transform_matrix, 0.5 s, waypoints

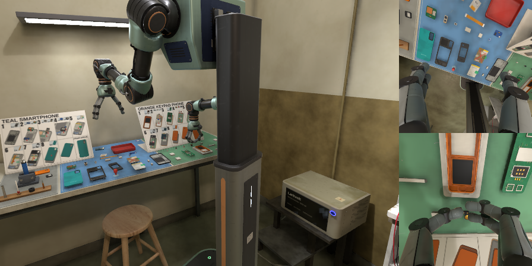R 423 -327 33, 0 0 -100, 22 97 0, 4, tips 0 -12 129, 12 8 130, -12 11 131. L 567 146 286, 0 0 -100, 0 -100 0, 126, tips 0 75 145, 12 -74 147, -12 -74 147. Base. Camera -573 741 511, 64 -72 -27, -75 -66 -3
right matrix: -0.975 0.223 0.004 0.423 0.223 0.975 0.000 -0.327 -0.003 0.001 -1.000 0.033; gripper: 0.004; thumb: 0.000 -0.012 0.129; index: 0.012 0.008 0.130; middle: -0.012 0.011 0.131
left matrix: 1.000 0.000 -0.002 0.567 0.000 -1.000 0.001 0.146 -0.002 -0.001 -1.000 0.286; gripper: 0.126; thumb: 0.000 0.075 0.145; index: 0.012 -0.074 0.147; middle: -0.012 -0.074 0.147
base: 0.000 0.000 0.000

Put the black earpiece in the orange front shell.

right matrix: -0.975 0.220 0.003 0.420 0.220 0.975 -0.001 -0.336 -0.003 0.000 -1.000 0.032; gripper: 0.002; thumb: 0.000 -0.011 0.129; index: 0.012 0.008 0.129; middle: -0.012 0.008 0.129
left matrix: 1.000 0.000 0.002 0.567 0.000 -1.000 0.002 0.147 0.002 -0.002 -1.000 0.285
